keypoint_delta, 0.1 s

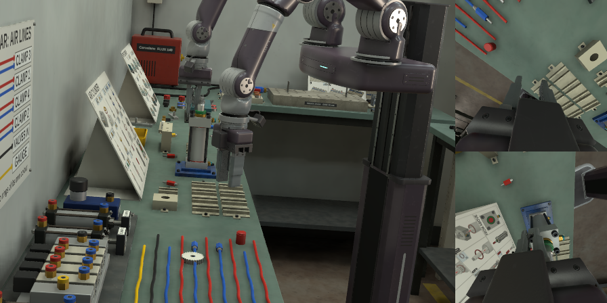R -72 359 2076, 0 100 0, 100 0 1, 12. L 40 433 1595, 0 100 0, -57 0 82, 39. Base. Camera 543, 2 22 97, 100 -9 0

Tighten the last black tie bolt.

R497500500500500484500499517 L500500500
